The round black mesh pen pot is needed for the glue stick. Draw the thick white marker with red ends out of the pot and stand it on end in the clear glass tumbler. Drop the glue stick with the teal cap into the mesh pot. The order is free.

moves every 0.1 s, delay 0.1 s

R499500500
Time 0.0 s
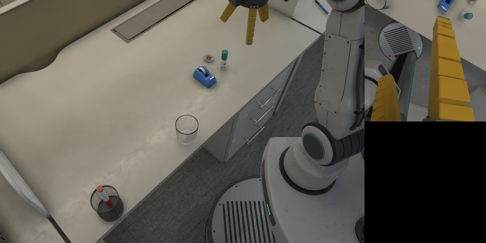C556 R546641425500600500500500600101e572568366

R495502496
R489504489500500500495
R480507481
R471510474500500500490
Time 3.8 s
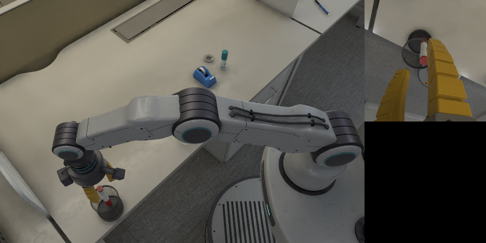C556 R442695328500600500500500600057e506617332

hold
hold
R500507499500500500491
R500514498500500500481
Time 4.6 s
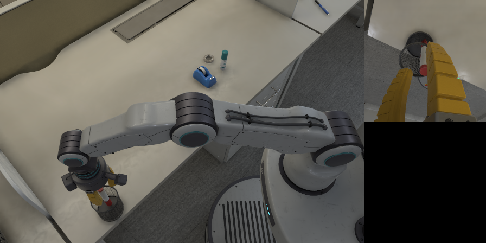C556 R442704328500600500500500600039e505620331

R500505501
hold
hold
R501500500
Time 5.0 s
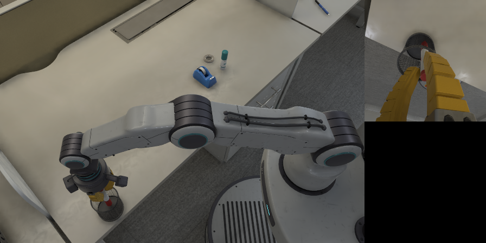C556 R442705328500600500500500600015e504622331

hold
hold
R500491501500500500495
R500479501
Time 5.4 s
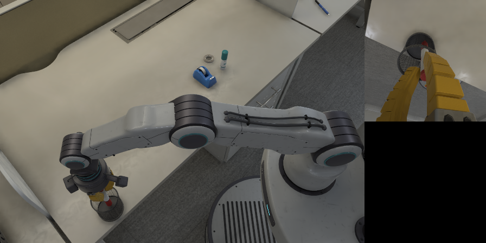C556 R442704327500600500500500600014e505621331

R500464501
R501455501
R503453502
R507458506
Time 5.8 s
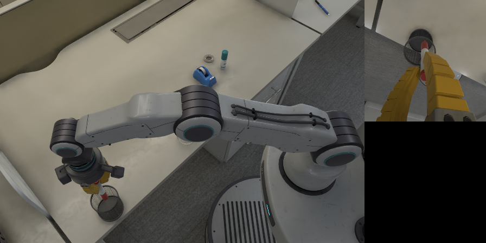C556 R443686328500600500500500600014e508612332

R517468517
R527479528
R535489536
R538496538
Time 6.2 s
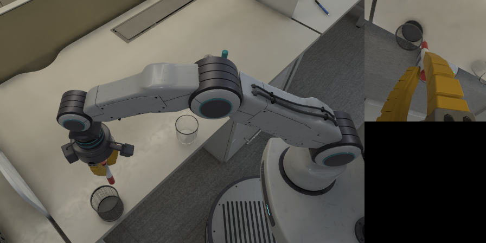C556 R453676338500600500500500600014e517596337

R539499539
R539500539
R539500539
R539499539
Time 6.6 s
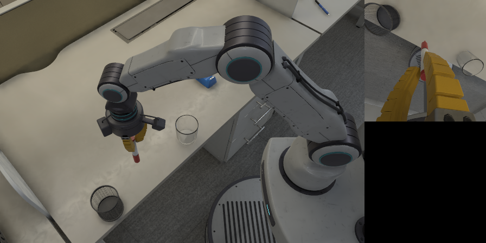C556 R470676355500600500500500600014e529584346

R539499539
R539500539
R539500539
R538500538
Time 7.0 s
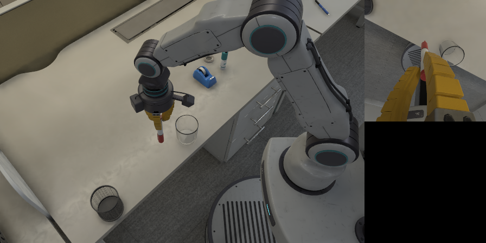C556 R488676373500600500500500600014e539577353

R537500537
R534501535
R526503527
R517504517
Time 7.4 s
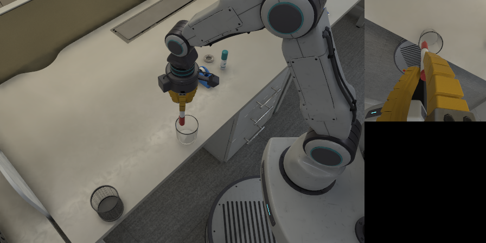C556 R503677387500600500500500600014e547575360

R507502508
hold
hold
R500500500
R500502500
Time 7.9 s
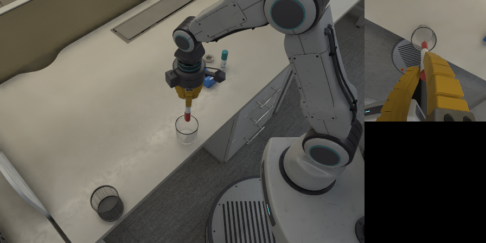C556 R505677389500600500500500600014e548575361

R499508500
R499516500
R499526499
R499533499
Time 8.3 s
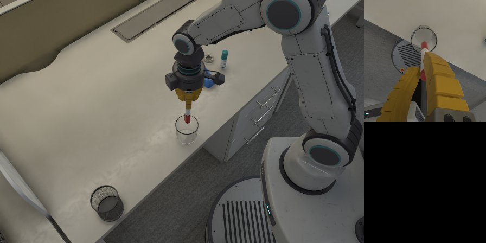C556 R505682389500600500500500600014e544577363

R499536499
R499535500
R500529500
R500521500
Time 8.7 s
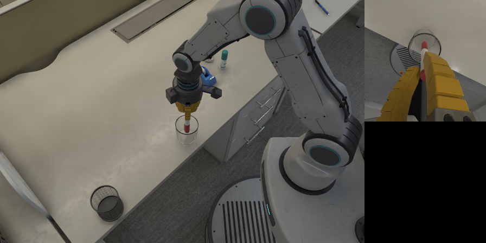C556 R504698389500600500500500600014e537584368

R500513500
R500508500500500500522
R500504500
hold
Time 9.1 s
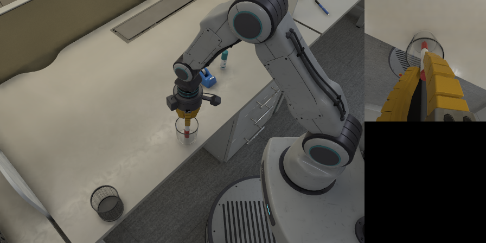C556 R504703389500600500500500600015e535587369

hold
hold
hold
hold
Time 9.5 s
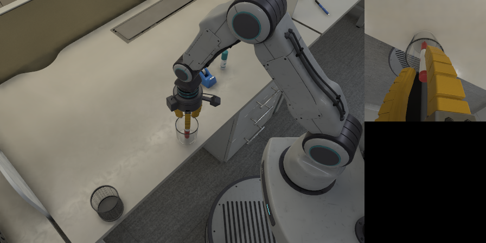C556 R504704389500600500500500600035e535587369

hold
hold
hold
R499500499
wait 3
R500491500
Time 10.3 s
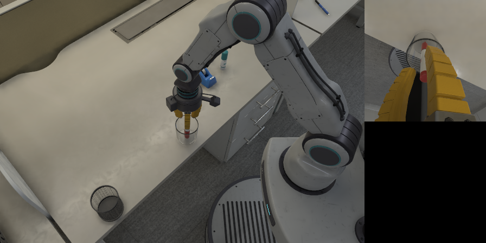C556 R504704388500600500500500600035e535587369

R500480501
R501471502
R503468507500500500504
R509474519
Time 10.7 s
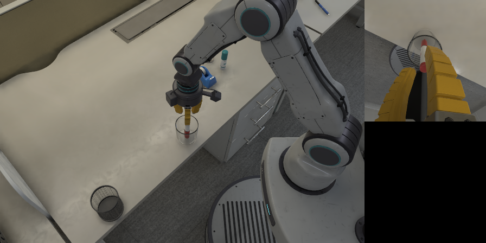C556 R504694389500600500500500600035e541581366

R515483532500500500505
R518491542
R520497546500500500504
R521501547
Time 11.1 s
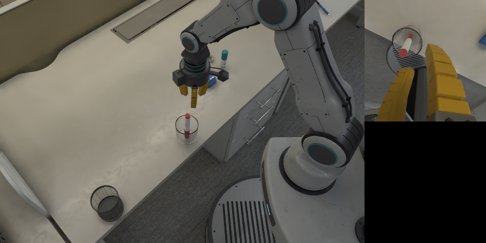C556 R511687404500600500500500600045e547580373

R521501547500500500503
R521500546
R521500546500500500504
R521500547
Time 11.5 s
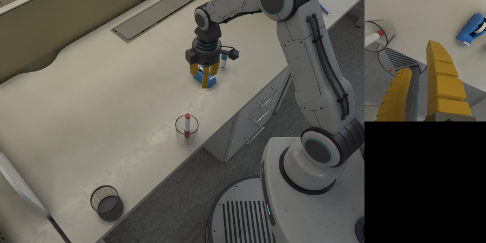C556 R521687425500600500500500600054e552585384

R521501547
R521500546
R521500546
R521502546
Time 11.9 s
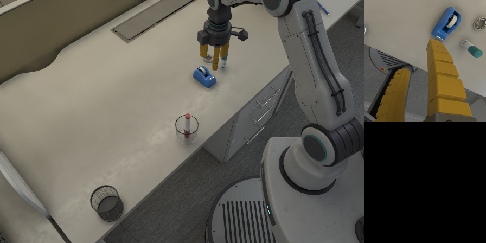C556 R531687446500600500500500600056e557594396

R520506546
R519512545
R518518542
R515527534
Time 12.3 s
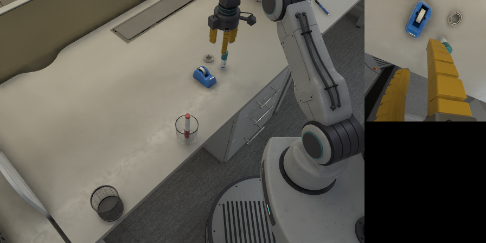C556 R540691466500600499500501600056e561610409

R511533524
R505529513
R501521505
R499511501
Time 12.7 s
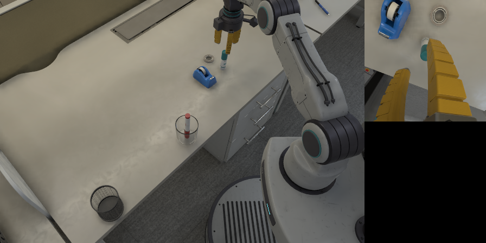C556 R544704475500600499500501600056e562624415

hold
hold
hold
hold
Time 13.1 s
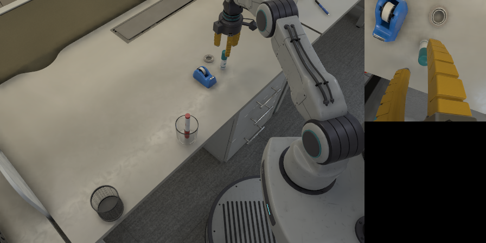C556 R544706475500600500500500600056e562624415

hold
R499499499
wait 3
R498508499500500500490
R498516498500500500460
R499517498500500500460
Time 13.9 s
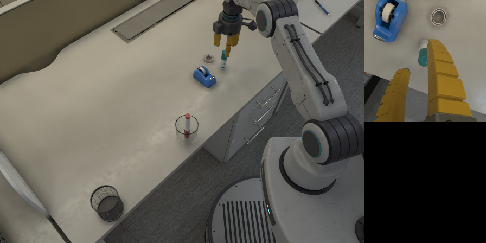C556 R544708475500600500500500600056e562626415

R499513499500500500460
R499507499
R499502500501500500460
R500499500
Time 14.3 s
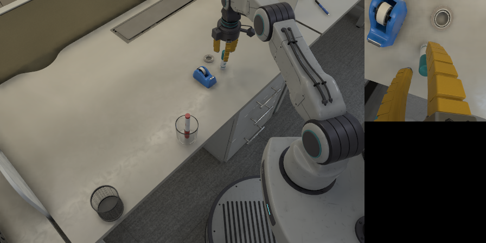C556 R543713475500600500500500600040e561628415

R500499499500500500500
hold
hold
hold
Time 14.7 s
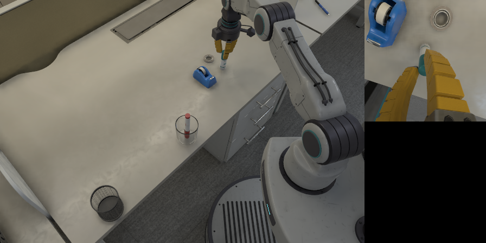C556 R544712475500600500500500600022e561628415

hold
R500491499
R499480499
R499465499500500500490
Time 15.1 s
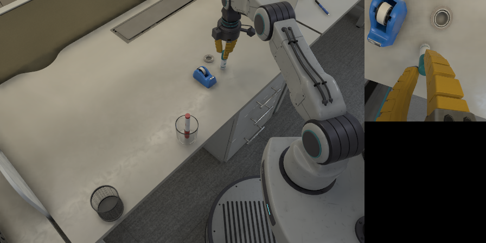C556 R544710475500600500500500600023e562625415

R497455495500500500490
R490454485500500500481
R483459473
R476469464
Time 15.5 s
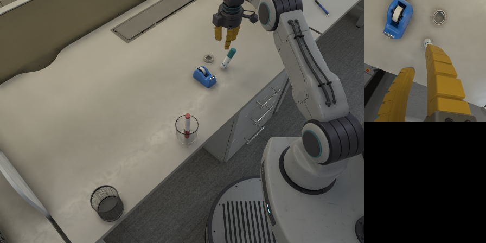C556 R541692471500600500500500600045e560610408

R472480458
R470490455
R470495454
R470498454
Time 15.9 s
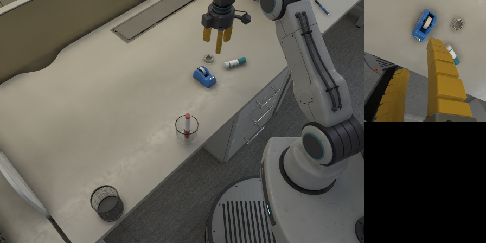C556 R528684453500600500500500600063e554595396

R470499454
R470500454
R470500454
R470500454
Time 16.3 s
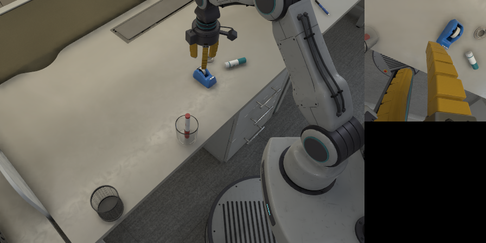C556 R515684432500600500500500600040e548588385

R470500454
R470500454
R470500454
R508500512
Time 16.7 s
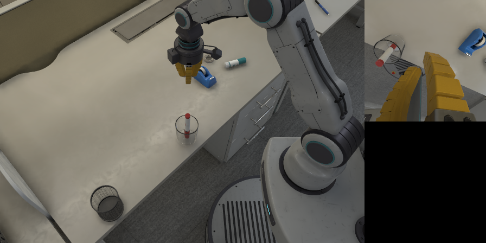C556 R502684412500600500500500600014e541585374

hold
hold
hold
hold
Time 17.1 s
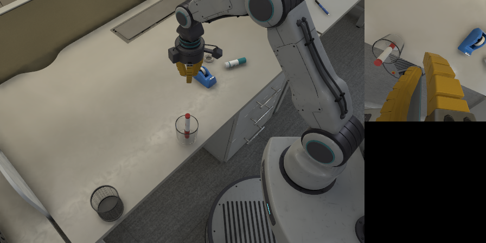C556 R505684417500600500500500600014e544585378

R507502508500504500505
R515504517500509500509
R524506526500511500500
R531508533500510500516
